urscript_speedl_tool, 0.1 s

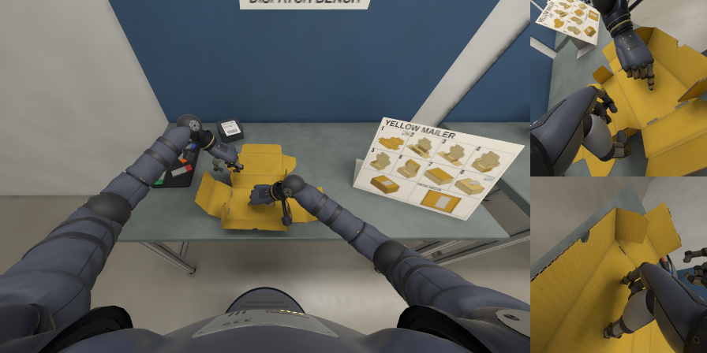R -17 632 358, 0 96 28, -100 -1 3, 58, tips 9 -4 124, 11 94 126, 6 45 63, -10 43 56, -22 42 51. L -144 533 449, -7 100 1, -100 -7 3, 20, tips 16 -22 106, 17 -72 108, 6 -43 74, -10 -41 66, -21 -39 59. Base. Head 0 52. Camera 646, 0 78 63, 100 0 0

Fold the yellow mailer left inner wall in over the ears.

speedl(in_tool([0.000, 0.000, 0.000, 0.00, 0.00, 0.00]), a=5) # right
rq_move(140) # right
set_thumb([0.000, 0.000, 0.000]) # right
set_index([0.000, 0.000, 0.000]) # right
set_middle([0.000, 0.000, 0.000]) # right
set_ring([0.000, 0.000, 0.000]) # right
set_little([0.000, 0.000, 0.000]) # right
speedl(in_tool([-0.130, -0.017, 0.095, 0.01, 0.21, 0.02]), a=5) # left
rq_move(201) # left
set_thumb([0.000, 0.000, 0.000]) # left
set_index([0.000, 0.000, 0.000]) # left
set_middle([0.000, 0.000, 0.000]) # left
set_ring([0.000, 0.000, 0.000]) # left
set_little([0.000, 0.000, 0.000]) # left
set_base([0.000, 0.000, 0.00])
set_head([0.00, 0.00])
